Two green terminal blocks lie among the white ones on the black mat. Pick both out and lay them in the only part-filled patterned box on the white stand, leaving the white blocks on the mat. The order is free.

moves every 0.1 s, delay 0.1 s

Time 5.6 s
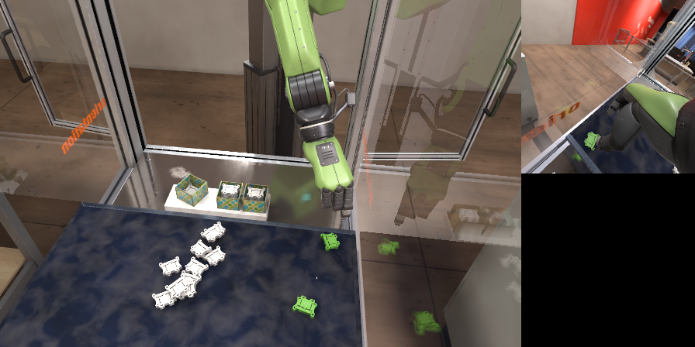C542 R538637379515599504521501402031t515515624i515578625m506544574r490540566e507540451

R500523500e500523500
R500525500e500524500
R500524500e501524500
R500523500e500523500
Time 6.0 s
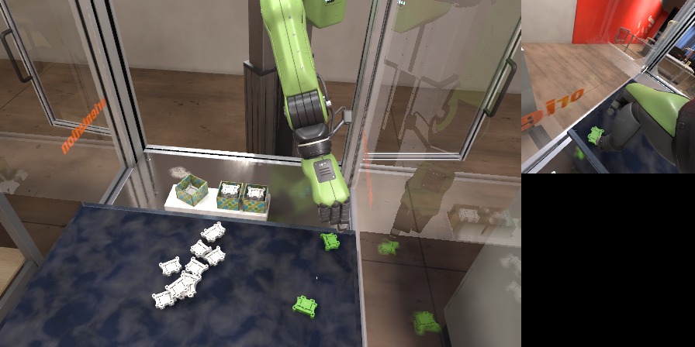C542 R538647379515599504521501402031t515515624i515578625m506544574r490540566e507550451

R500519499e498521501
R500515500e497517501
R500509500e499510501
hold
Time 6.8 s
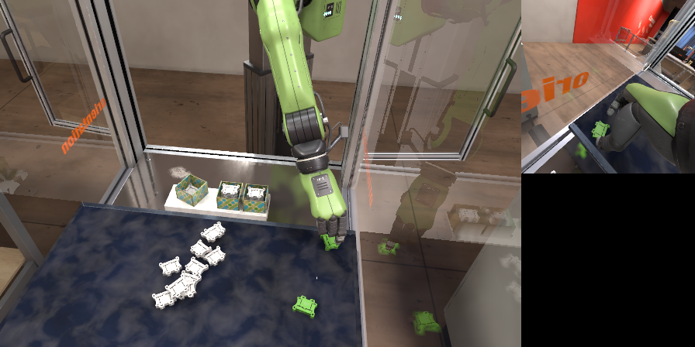C542 R539653379515599504521501402031t515515624i515578625m506544574r490540566e507557451

R500518500e499518500
R500520500e499521500
R500516500e499517500
R500508500
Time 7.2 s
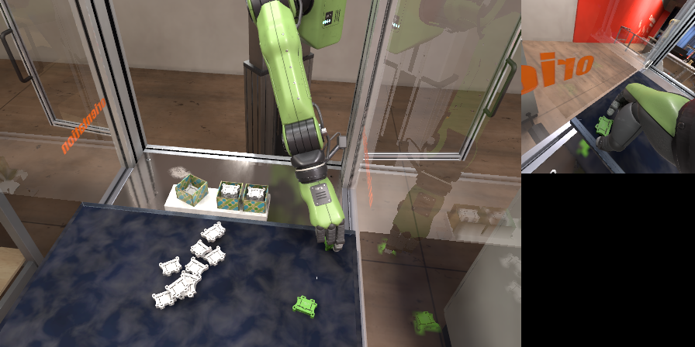C542 R538661379515599504521501402031t515515624i515578625m506544574r490540566e507565451

hold
hold
hold
hold
Rt500505500i500496500
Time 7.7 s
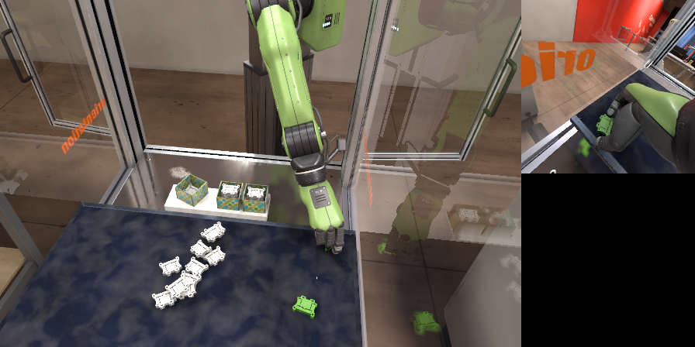C542 R538661379515599504521501402031t515515624i515578625m506544574r490540566e507565451

Rt500513500i500488500
hold
Rt500501500i500498500
Rt501503499i501496499m500500499r500500499
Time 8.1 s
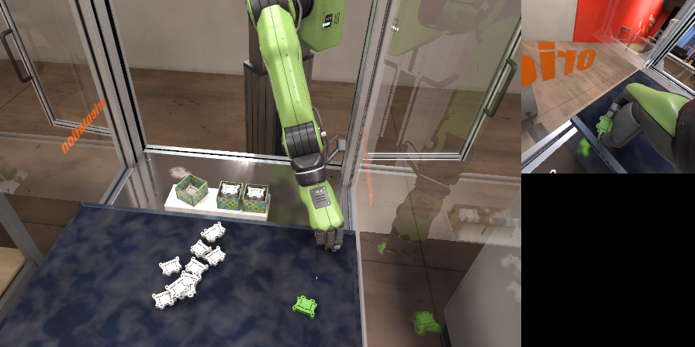C542 R538661379515599504521501402019t515523625i515571626m506543574r490540566e507565451

Rt501508498i502492498m500500497r500500497
Rt501510498i501490498
Rm500500497r500500497
Rt501510498i501489498m500500497r500500497
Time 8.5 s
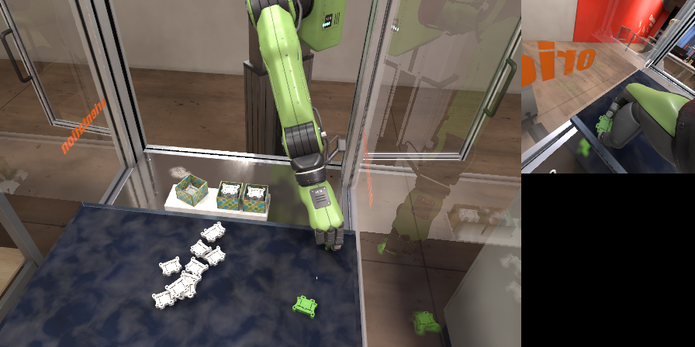C542 R538661379515599504521501402017t515524624i515569625m506544571r490540563e507565451

Rt500511498m500500497
Rm500500497r500500497
hold
R500496500t501511498m500500497r500501497e500496500
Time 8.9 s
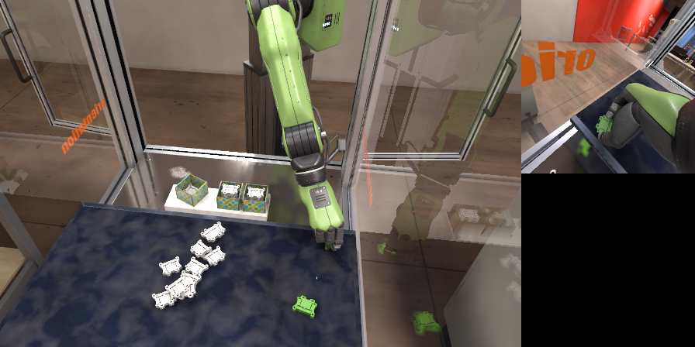C542 R538661379515599504521501402017t515524624i515569625m506544567r490540559e507565451

R500490500e500490500
R500482500t501509498i501491498m500500497r500501498e499482500
R500475501t501508498i501492498m500501498r500501499e498477501
R501469501t501510498i501491498r500501499e496473502
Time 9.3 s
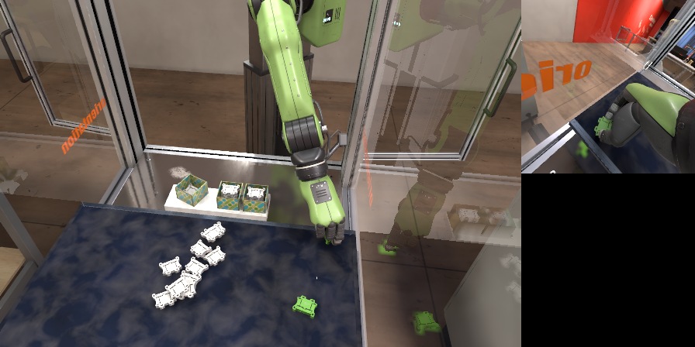C542 R538655378515599504522501402012t515527624i516565625m506544564r490542557e506559451

R501471501m500501499r500501499e497473501
R500474501t501511498r500501499e499475501
R500476501e499476500
R500476500e499476500
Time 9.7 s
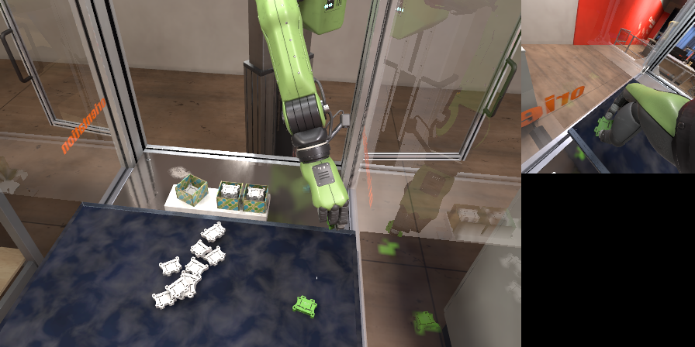C542 R538643378516599504522500402012t514527624i516565625m506545563r490543556e506548451

R500476501e500476500
R500476501e500476500
R501477501t503511497i501491498e501477500
R501482500e503480499
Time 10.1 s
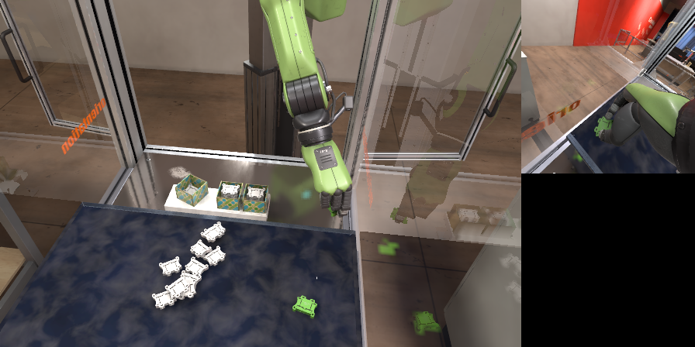C542 R538634379516599504522500402012t515528624i516565625m506545563r490543556e506538451

R500490500e502488499
hold
hold
hold
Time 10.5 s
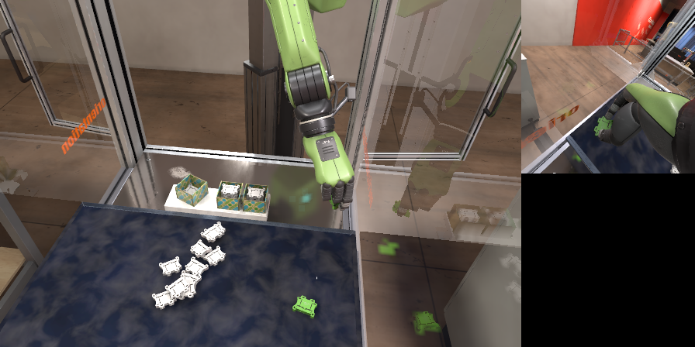C542 R538631379515599504521501402012t515528624i516565625m506545563r490543556e507535451

hold
hold
R498499501
R495500503500499500500
R490500505500497501500
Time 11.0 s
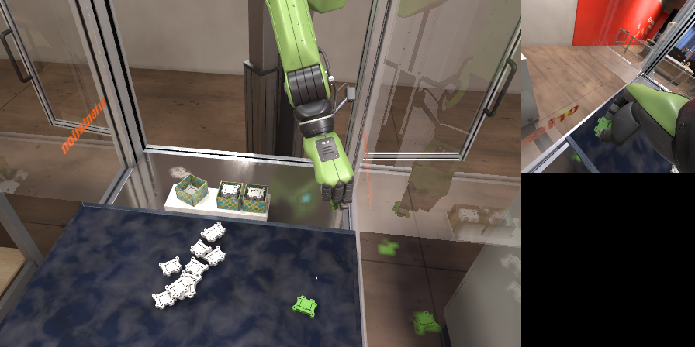C542 R538631379515599504522501402012t515528624i516565625m506545563r490543556e505535451

R485500507500496501500
R478500509500494501500
R473501511500493501500
R469502512500492501500
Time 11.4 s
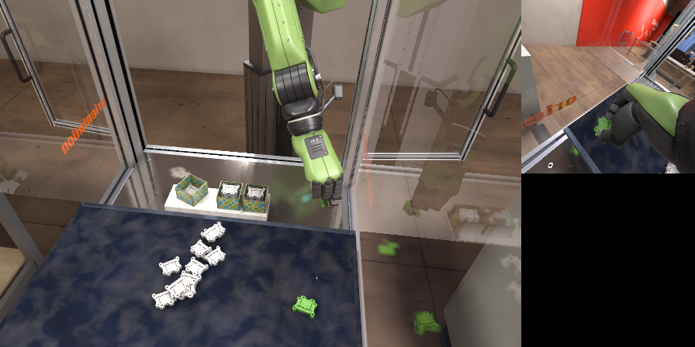C542 R531631382513599505528501404012t515528624i516565625m506545563r490543556e496535453

R467503514500490500500
R464504516501489499500
R462505516501487498500
R458506516501486497500
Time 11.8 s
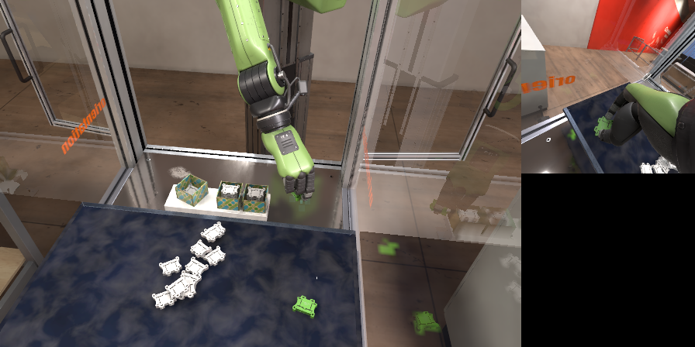C542 R517633388513599507541501409012t515528624i516565625m506545563r490543556e478538458

R456506517502485496500
R456506518503484496500
R457506518503484497500
R457507518502486498500
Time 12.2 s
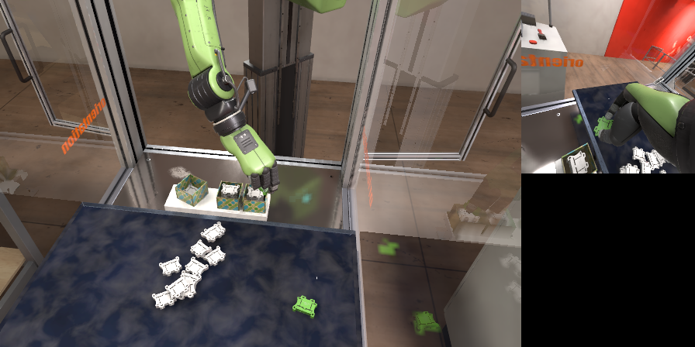C542 R499636395517598513560500420012t515528624i516565625m506545563r490543556e464547465

R457507518502487499500
R459508518501488500500
R462508517499489500500
R464509517499490501500
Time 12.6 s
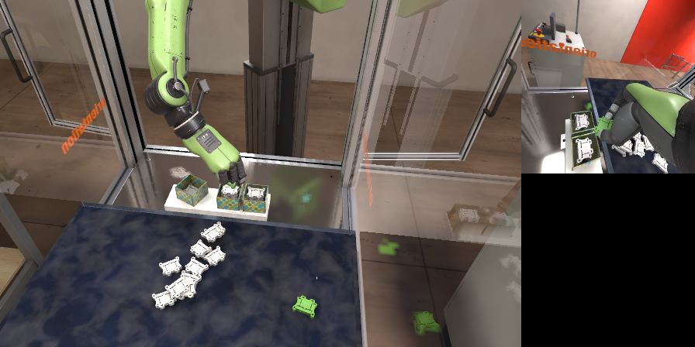C542 R482639402516597517574500433012t515528624i516565625m506545563r490543556e458554469

R465508516498491502500
R469508514498493502500
R473507512498494502500
R477506511498495503500
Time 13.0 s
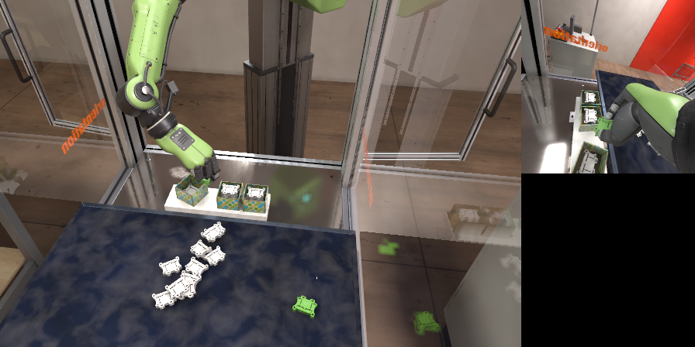C542 R468642408512598515581499442012t515528624i516565625m506545563r490543556e454558472

R481506509498496502500
R487505507499497502500
R492503505
R497500502500499501500
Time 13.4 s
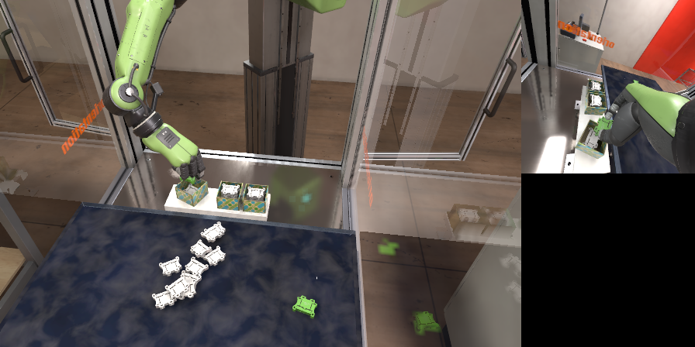C542 R460645412509599514584500446012t515528624i516565625m506545563r490543556e453560473

hold
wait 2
R500500500
hold
R500505500e500505500
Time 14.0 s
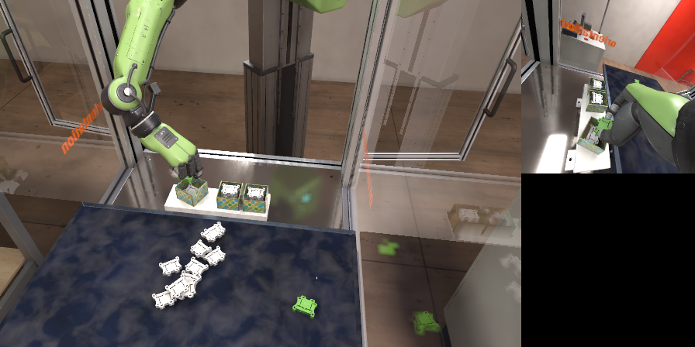C542 R460645412508599514585500447012t515528624i516565625m506545563r490543556e453560473

R501512500e500512500
R500517500e500518500
R500515500e500516500
R500508500e500509500
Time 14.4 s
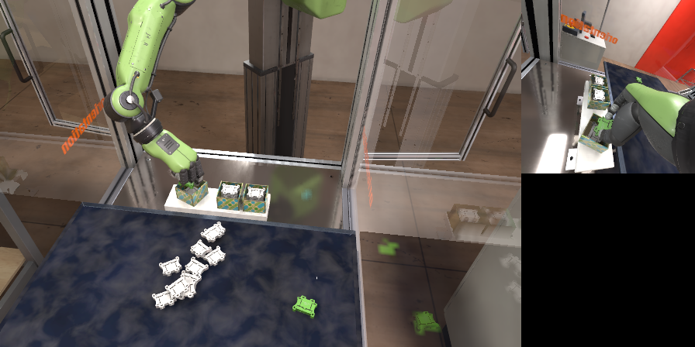C542 R460651412508599514585500447012t515528624i516565625m506545563r490543556e453566473

hold
hold
hold
hold
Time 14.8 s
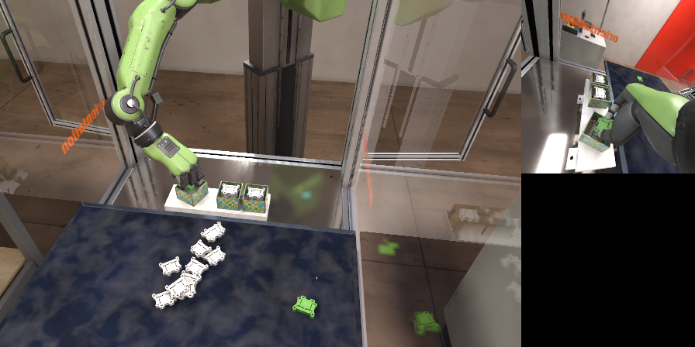C542 R460651412508599514585500447012t515528624i516565625m506545563r490543556e453566473

Rt501510497i500493498
Rt501504499i500497499
Rt500499500i500501500
Rt500498500i501502500
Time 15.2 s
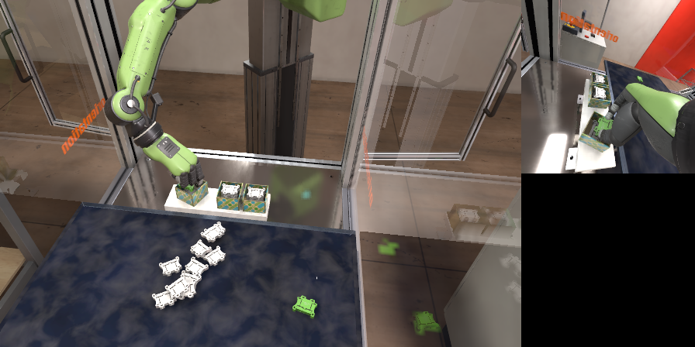C542 R460651412508599514585500447013t515527624i516566625m506545563r490543556e453566473

Rt500497500i500503500
Rt500495500i500504500
Rt500495500i500504500m500499505r500498504
Ri500504500m500498507r500499505
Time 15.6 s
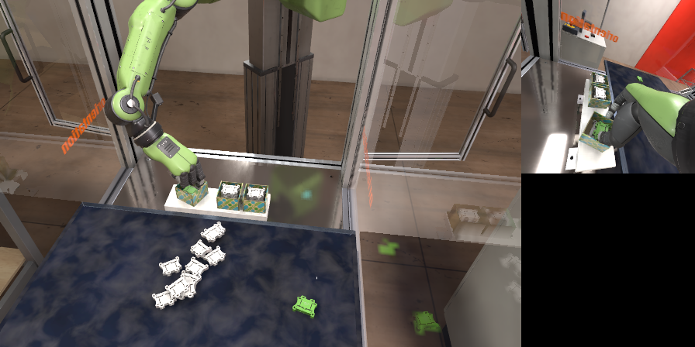C542 R460651412508599514585500447020t515522624i516570625m506544564r490542557e453566473

Ri499502500m500498507r500499505
Ri499501500m500500506r500499506
hold
Rm500501503r500499504
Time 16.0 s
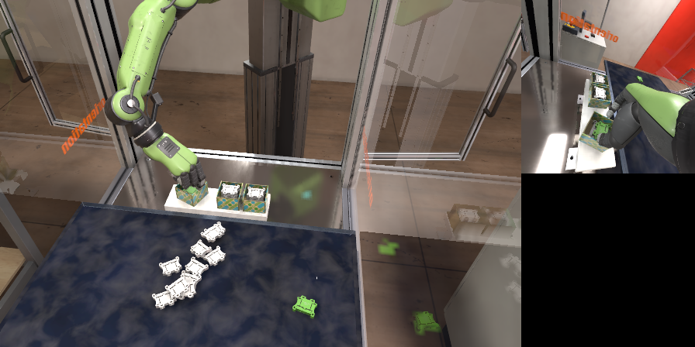C542 R460651412508599514585500447022t515521624i515572625m506543573r490541564e453566473

hold
hold
R501497499500499500500
R501494499500499499500t500498500i500502500
R501489498500498498500
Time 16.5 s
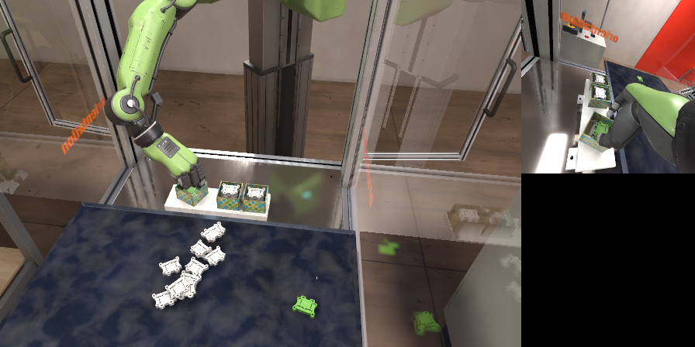C542 R460650412508599514585500447022t515521624i515572625m506544574r490540566e453566473

R502485498501497498500t500496500i500504500
R503482497501496498500t500496500i500504500
R503481497501496498500
R503482497500496497500t500495500i500505500
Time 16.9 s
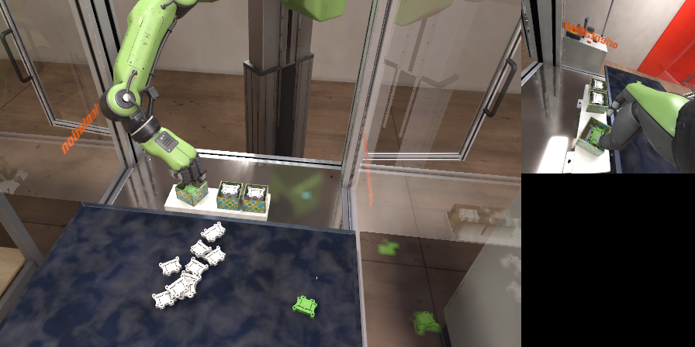C542 R461644411511598515587498451029t515517624i515577625m506544574r490540566e455564472

R502483498500496498500t500497500i500503500
R502486498500497498500t500492500i500508500
R502490499500498499500t500493500
R501495500
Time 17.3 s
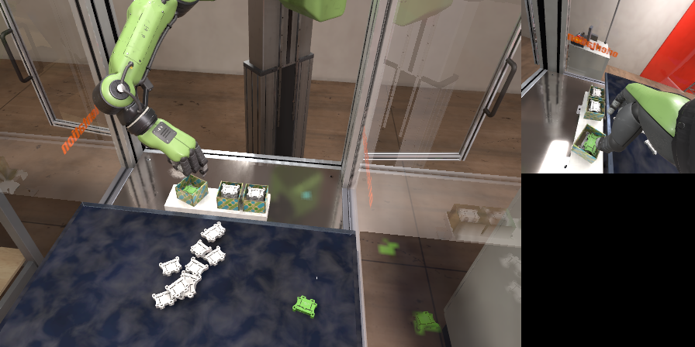C542 R461638409513598515589496455038t515510624i515584625m506544574r490540566e456563471

hold
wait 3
Ri500501500
Rt500496501i500506501
Rt500489500i500512500
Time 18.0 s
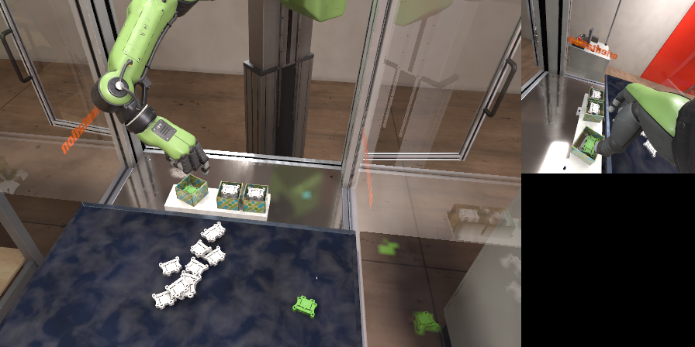C542 R462637409513598516589495456044t515506624i515587625m506544574r490540566e456563471

Rt500485499i500514499
Rt500486498i500513498
hold
hold
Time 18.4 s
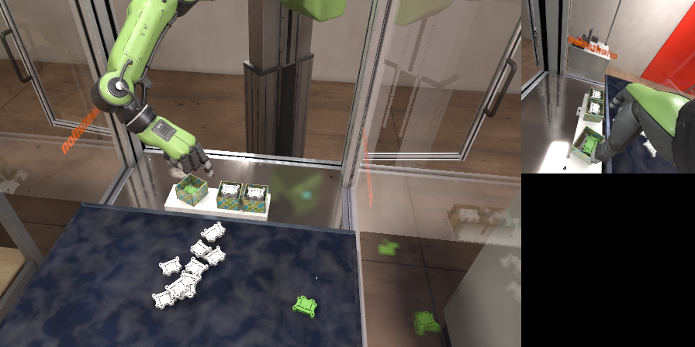C542 R461637410513598516589495456069t515490623i515605624m506544574r490540566e456563471

hold
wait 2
R501499498t500513502i500493502
R502498496499500501500t500516500i500488502
R502496492498500503500t500515497i500488501
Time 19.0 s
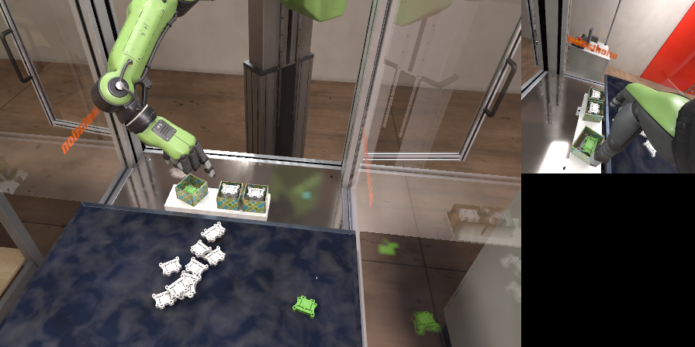C542 R462637409512598515589496455057t515499624i515599625m506544574r490540566e456563470

R503495488498501504500t500511491i500488495
R504494484497501505500t501512484i500489489
R504493481496501506500t501508488i501487483
R505491477494502507500t500504492
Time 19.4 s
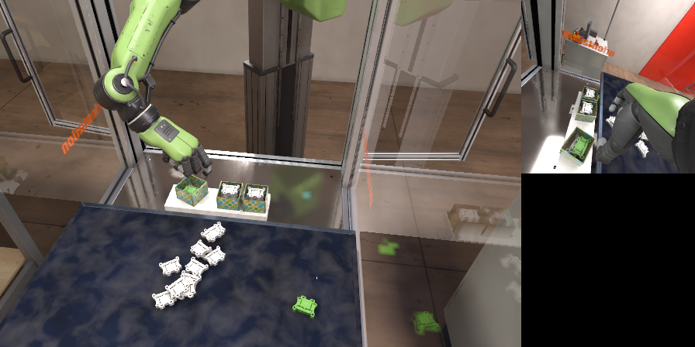C542 R463635403505599511589500454033t516514610i515581614m506544574r490540566e459560468

R507490474494502508500t500502496
R509488471493502509500t500501499i500501501
R511486469492502509500t500505499i500497499m500500498r500500498
R513484467491502509500t500501500i500499499m499500500r501500500
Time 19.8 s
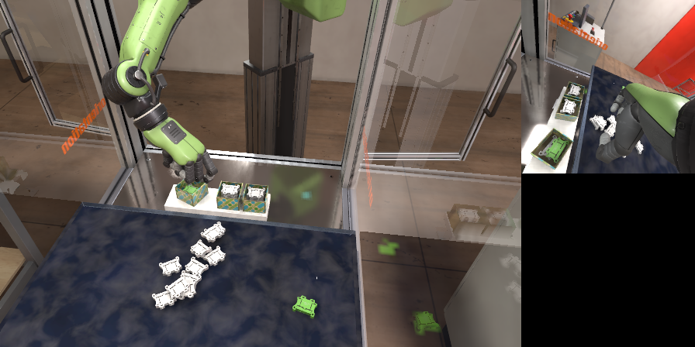C542 R466630391494600501587506451028t516517607i516577609m506544574r490540566e465556464

R515482466490502510500r500500501
R517481465490502510500m500500501r500500501
R520480465489501509500t500499500
R523479465488501509500
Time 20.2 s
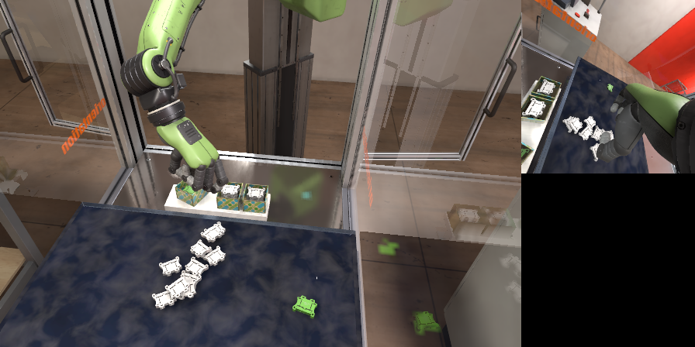C542 R472622376480597488585511448027t516517607i516577607m506544574r490540566e473551459

R525477465488501509500
R527476466488501508500
R529476467487501507500
R531476469487500506500
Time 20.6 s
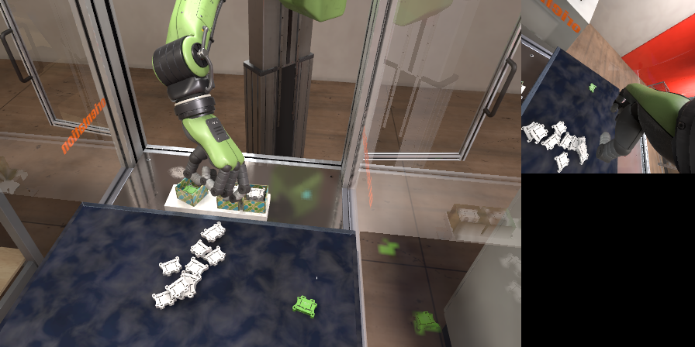C542 R482612361469591472583511445028t516517607i516577607m506544574r490540566e484546455

R532476471487500506500
R533476473487499505500
R533477476487499505500e523493496
R533477479488499504500
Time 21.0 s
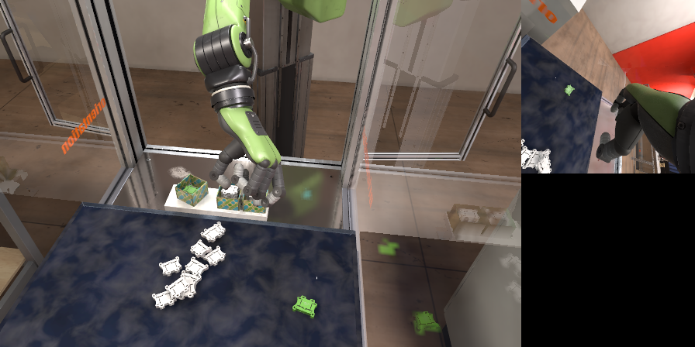C542 R495603350462582456582508444028t516517607i516577607m506544574r490540566e494544453

R533478481488499504500
R532482484489499503500
R531483486490499503500
R528484488492499502500
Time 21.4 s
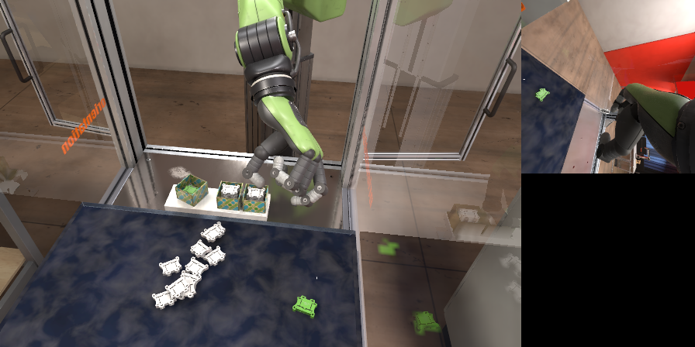C542 R508594342459572444583503444028t516517607i516577607m506544574r490540566e503542451

R526485490492499502500
R522487493493499501500
R518490496495499501500
R512493497497499501500
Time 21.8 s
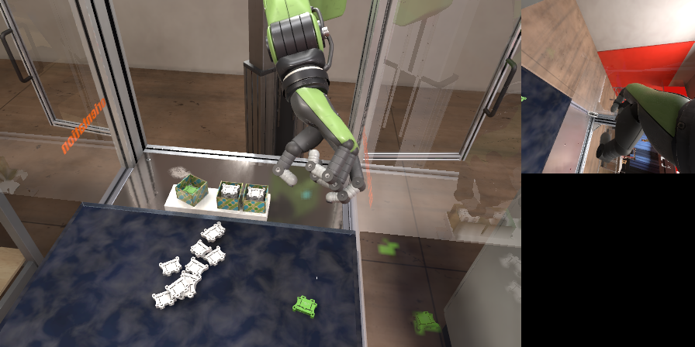C542 R518589338459566437584500445028t516517607i516577607m506544574r490540566e509541451

R509496498498499500500
hold
R502500501499500500500
R500499501
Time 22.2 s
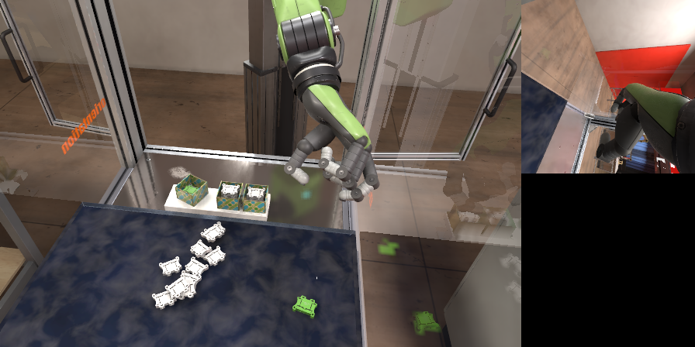C542 R520588337459564435584499446028t516517607i516577607m506544574r490540566e510541451

hold
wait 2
R500501500
R500504500e500505500
R500508500e500509500
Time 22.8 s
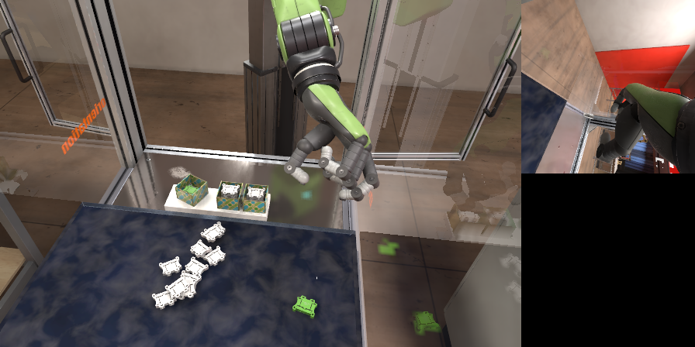C542 R520588338459564435584499446028t516517607i516577607m506544574r490540566e510541451

R500513500e500514500
R500517500e500518500
R501521500e500521500
R500524500e500523500
